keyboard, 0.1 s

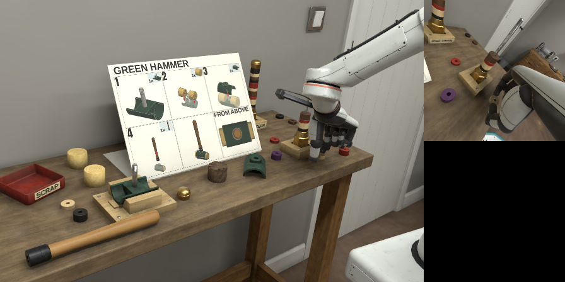R 348 536 1143, 3 100 4, 57 -4 82, 12, tips 24 42 154, 25 87 157, 9 64 92, -14 60 82, -31 59 74. Base. Camera 561, 3 41 91, 100 -7 0

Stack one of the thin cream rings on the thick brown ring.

> d1 r14 s1 q2 x12
